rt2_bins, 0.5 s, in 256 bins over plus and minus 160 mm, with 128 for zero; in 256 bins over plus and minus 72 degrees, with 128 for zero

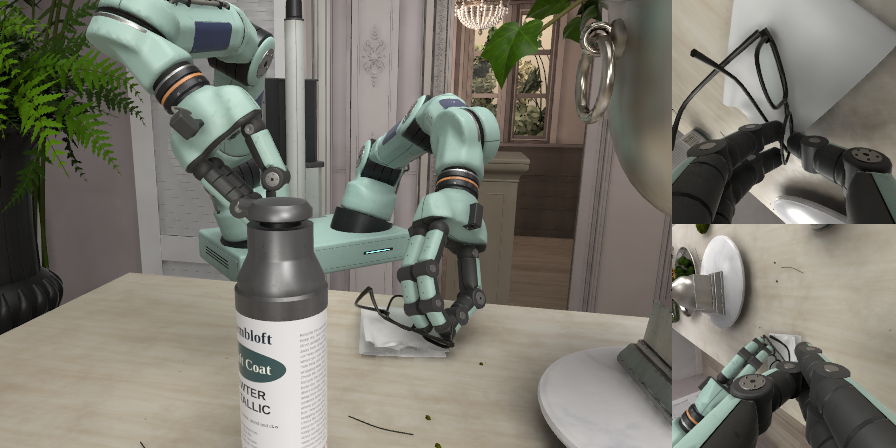R 750 -404 164, 43 48 -76, -51 -57 -64, 0, tips 0 21 173, 15 21 191, -15 22 191. L 833 -239 34, 41 -49 -77, 8 86 -50, 1, tips 0 15 176, 15 -8 177, -15 -11 177. Camera 1300 -670 294, -84 50 -22, 52 86 0

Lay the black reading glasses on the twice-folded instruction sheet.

0 128 128 128 128 128 128 255 128 128 129 128 128 128 128 128 128 128 128 128 128 128 128 249 128 131 129 128 125 129 128 125 129
